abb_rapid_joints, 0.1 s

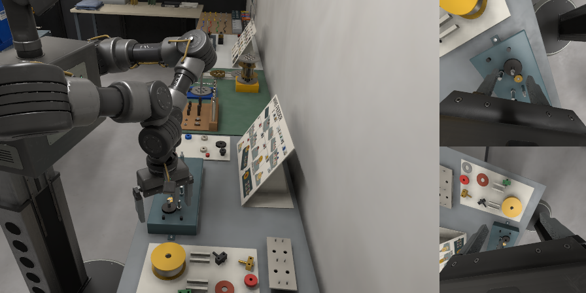R joints 121 22 -118 111 -65 21 -138, 491 -171 1122, 0 0 -100, -71 -71 0, 110. L joints 104 0 -123 115 -55 0 85, 405 44 966, 1 0 -100, -90 43 -1, 59. Torso joints 826. Camera 752 -735 1705, -19 82 -54, 97 25 4
T_ROB_R: MoveAbsJ [120.9,21.8,-118.3,111.3,-64.9,20.9,-138.1], vmax, fine, tool0;
T_ROB_R: g_MoveTo 110.0;
T_ROB_L: MoveAbsJ [103.8,-0.1,-122.6,114.6,-54.8,-0.4,85.1], vmax, fine, tool0;
T_ROB_L: g_MoveTo 58.9;
Set_torso [825.7];

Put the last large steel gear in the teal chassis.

T_ROB_R: MoveAbsJ [121.2,21.7,-118.2,111.2,-65.0,21.3,-138.1], vmax, fine, tool0;
T_ROB_L: MoveAbsJ [109.0,3.4,-120.0,118.5,-56.3,3.9,88.2], vmax, fine, tool0;
Set_torso [823.3];
